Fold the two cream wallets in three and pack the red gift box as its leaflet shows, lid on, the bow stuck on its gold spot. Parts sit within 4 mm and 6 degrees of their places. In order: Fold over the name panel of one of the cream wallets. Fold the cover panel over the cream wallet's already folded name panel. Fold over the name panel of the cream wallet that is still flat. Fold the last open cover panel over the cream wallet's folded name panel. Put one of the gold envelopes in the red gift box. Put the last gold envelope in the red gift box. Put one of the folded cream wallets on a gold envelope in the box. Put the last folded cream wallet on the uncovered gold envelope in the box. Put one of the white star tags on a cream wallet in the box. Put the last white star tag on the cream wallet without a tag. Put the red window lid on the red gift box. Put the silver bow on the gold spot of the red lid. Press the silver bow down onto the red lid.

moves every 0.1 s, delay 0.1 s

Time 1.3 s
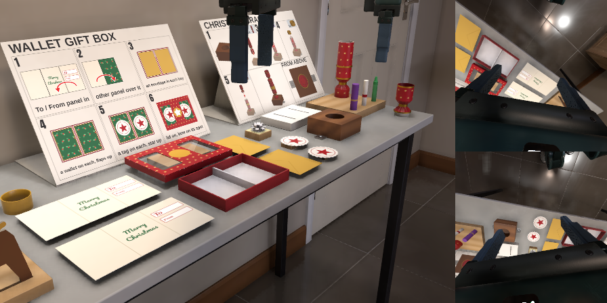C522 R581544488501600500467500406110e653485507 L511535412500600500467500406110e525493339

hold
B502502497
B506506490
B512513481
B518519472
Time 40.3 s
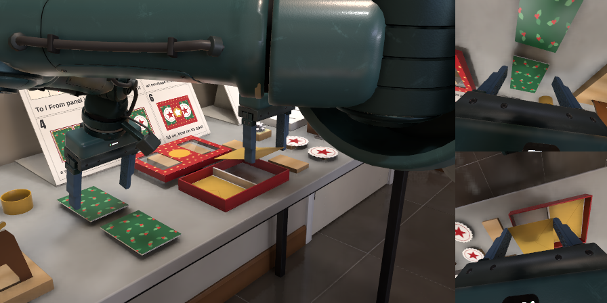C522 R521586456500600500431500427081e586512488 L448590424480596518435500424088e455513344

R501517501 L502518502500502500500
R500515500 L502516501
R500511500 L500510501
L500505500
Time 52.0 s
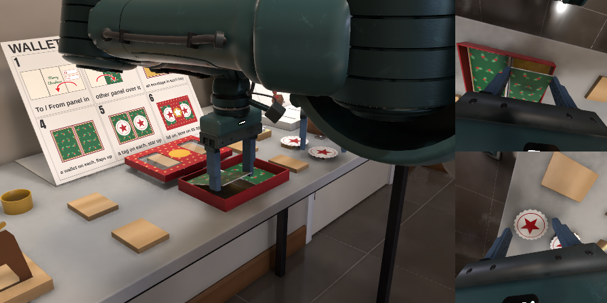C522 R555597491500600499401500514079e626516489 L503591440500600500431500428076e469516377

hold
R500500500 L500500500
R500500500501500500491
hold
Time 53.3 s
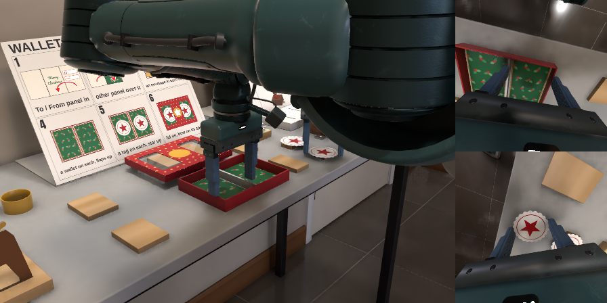C522 R555599491500600500401500514065e626517490 L503593440500600500431500428084e469517377

R497489498 L497488499500500500492
R489484491e493493502 L488483497501500501500
R480484484e481492504 L476481495501500501479
R470489477 L462486493501500501500
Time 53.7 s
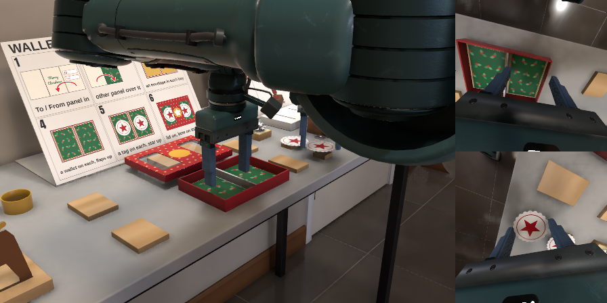C522 R552594489499600500401499514065e625515490 L500587440499600501430500428071e468514375

R463495471499500499500 L453494490502499502479
R461497469 L450498489502499503500
R461497469 L450499489502500503479
R461497470 L450498490502500502500
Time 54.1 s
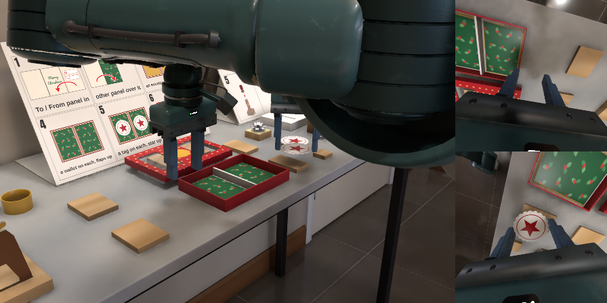C522 R536591476500600500401500514065e609515491 L479584435496600503431500428042e462512365

R460497469500501501500 L450498490502500502479e491497477
R460497469 L450498490503499503500e493495481
R461498470e456499488 L451498490502499503486e494500481
R461497470 L455498490502500502500e495502485
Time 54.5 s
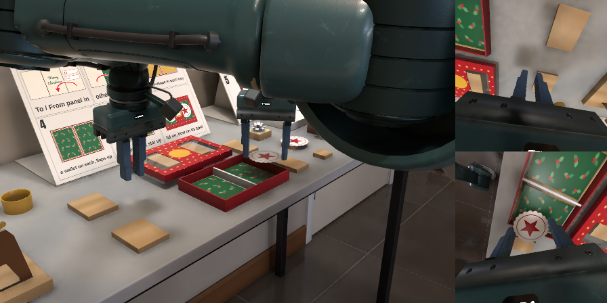C522 R517590461500600500401500514065e585516487 L455583430492599507432500427007e457511353

R461496470 L460499491502500502493
R465498473499500500500 L472500494
R470498477 L484499497501500501500
R479499483 L492499499
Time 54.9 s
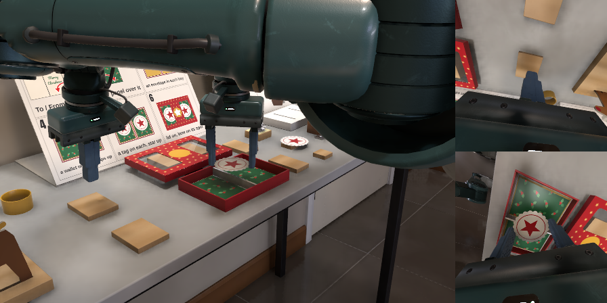C522 R501589449500600499401500515065e568516480 L442583427491599509431500427000e456512350

R487499489
R494499495
R498500499
hold
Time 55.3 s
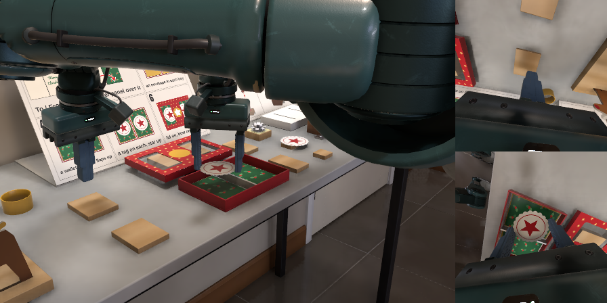C522 R498588446500600500401500515065e564517477 L441583427490599510431500427000e456512350

hold
R501505501
R501511502
R500517502500501500500
R500519501
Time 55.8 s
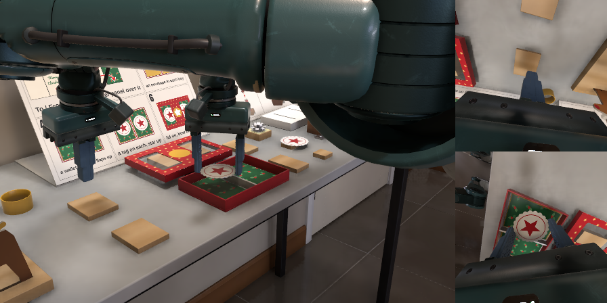C522 R498592447500600500401500515065e564519477 L441583427490599510431500427000e456512350

R501517500
R500512500
R500506500
R500502500500500500506
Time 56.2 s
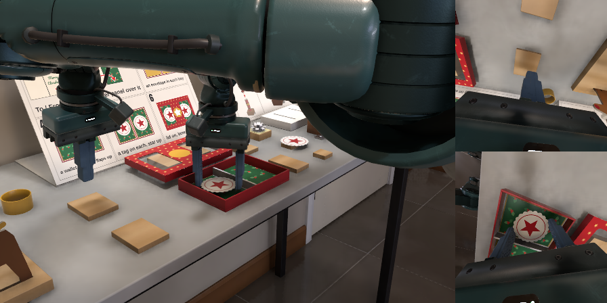C522 R498598447500600499401500515065e564522476 L441583427490599510431500427000e456512350

R500500500
hold
hold
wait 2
R500493500
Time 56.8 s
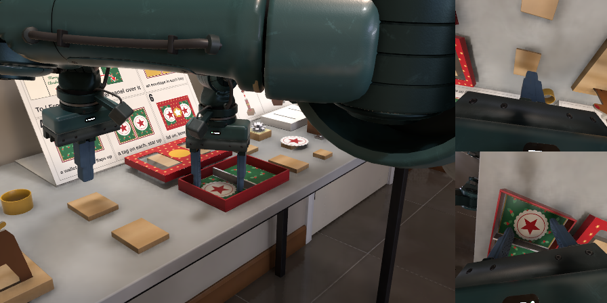C522 R498598447500600499401500515071e564522476 L441583427490599510431500427000e456512350

R501486502
R507480510
R514479520500499500505
R522485532
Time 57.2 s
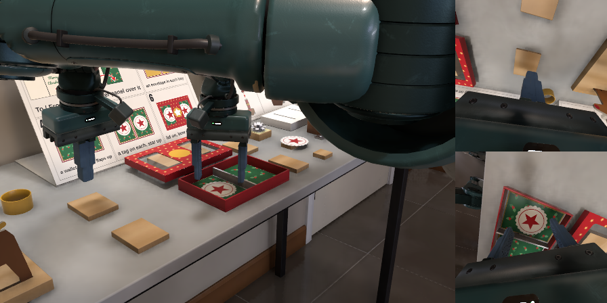C522 R500591450500600500401500515072e569518480 L441583427490599510431500427000e456512350

R528494540500499500500
R531498543500499500500
R531499543500499500500
R531499544501498500500
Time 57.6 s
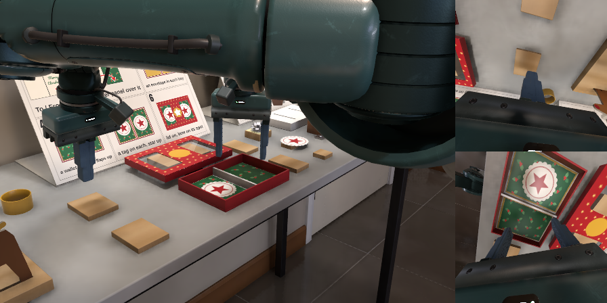C522 R510589465499600500401500514076e581516486 L441583427490599510431500427000e456512350

R530499544e534494509 Le500501500
R531499544500499499500
R531499543500499499504
R531500543
